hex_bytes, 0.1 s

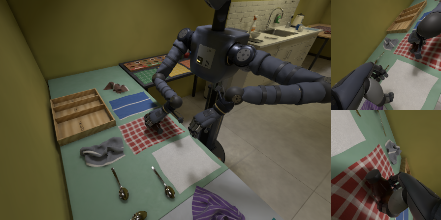R -62 693 747, -25 88 39, -84 0 -54, 45, tips 16 16 124, 21 75 125, 4 77 125, -13 75 122, -28 71 109. L 167 529 528, 0 100 0, 99 0 14, 44, tips 15 -17 124, 21 -77 125, 4 -76 125, -12 -77 122, -27 -80 110. Base. Camera 732, 1 61 79, 100 -2 0

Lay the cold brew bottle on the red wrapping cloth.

80B806817800800800AFB80080080080080080080080080080080080080080080080080080080080080088A800800800800800800800800800800800800800800800800800800
